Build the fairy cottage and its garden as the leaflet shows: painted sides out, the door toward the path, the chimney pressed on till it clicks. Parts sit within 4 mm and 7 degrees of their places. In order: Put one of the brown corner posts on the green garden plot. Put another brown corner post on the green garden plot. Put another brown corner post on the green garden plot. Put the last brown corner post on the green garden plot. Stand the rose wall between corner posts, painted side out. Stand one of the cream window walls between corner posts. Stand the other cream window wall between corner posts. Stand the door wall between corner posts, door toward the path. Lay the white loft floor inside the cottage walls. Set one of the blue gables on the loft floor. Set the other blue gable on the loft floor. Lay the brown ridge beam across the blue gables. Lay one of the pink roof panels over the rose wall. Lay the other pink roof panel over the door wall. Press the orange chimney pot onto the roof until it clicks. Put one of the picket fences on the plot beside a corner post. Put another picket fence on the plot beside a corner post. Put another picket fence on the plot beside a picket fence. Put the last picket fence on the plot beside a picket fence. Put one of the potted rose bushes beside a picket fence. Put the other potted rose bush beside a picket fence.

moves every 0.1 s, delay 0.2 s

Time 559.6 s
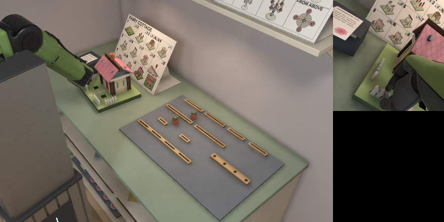C540 R395746601501600502584499554008t515530624i515563625m507543568r490541563e413681526

R500483499501500498500t500491500i500509500m500500502
R501479498501500497500t500486500i500514500
R503479495500498496500
R507482490499495494500
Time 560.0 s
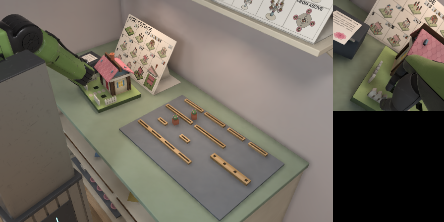C540 R395742601502600502584497554012t515528624i515566625m507543573r490540566e414680526

R511483482497492492500i500501500
R514481477496489490500
R513479472495487489500
R512478469494487488500
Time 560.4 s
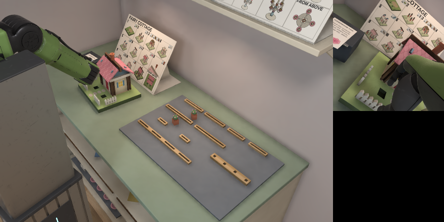C540 R398734597511599502580490559029t515516624i515577625m506543574r490540566e421678525

R511478468494487488500
R510479468494488489500
R508482469494489490500
R506484473494490491500
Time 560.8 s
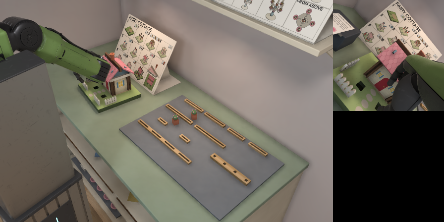C540 R404724584528596498564483575029t515516624i515577625m506543574r490540566e434673522

R505488479495492493500
R503491485497495495500
R501495490498497497500
hold
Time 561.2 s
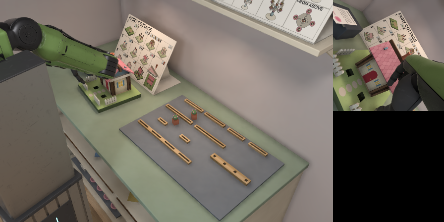C540 R407717573540592497550481585029t515516624i515577625m506543574r490540566e441667520

hold
hold
B498500496
B492500485
